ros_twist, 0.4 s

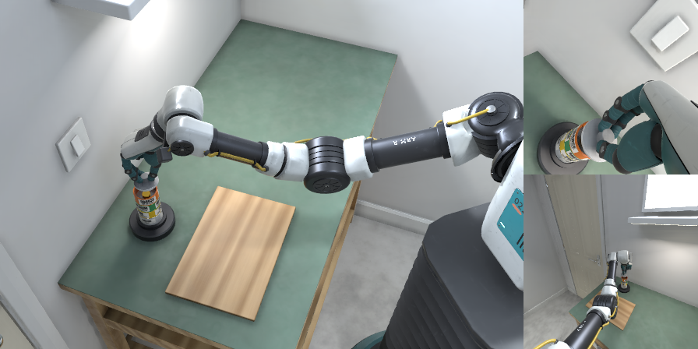R 648 -461 181, -1 1 -100, 91 -42 -1, 8, tips 16 35 124, 24 57 125, 7 57 126, -10 43 56, -22 42 51. Base. Camera 661 352 1103, -21 -61 -76, -95 32 1

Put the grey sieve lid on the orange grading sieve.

twist: {linear: {x: 0.013, y: -0.009, z: -0.042}, angular: {x: 0.00, y: 0.00, z: 0.00}}
gripper: {position: 0.000}
thumb: {thumb_x: 0.000, thumb_y: -0.009, thumb_z: 0.005}
index: {index_x: 0.000, index_y: 0.007, index_z: 0.002}
middle: {middle_x: -0.001, middle_y: 0.005, middle_z: 0.003}
ring: {ring_x: 0.000, ring_y: 0.000, ring_z: 0.000}
little: {little_x: 0.000, little_y: 0.000, little_z: 0.000}
cmd_vel: {linear: {x: 0.000, y: 0.000}, angular: {z: 0.000}}
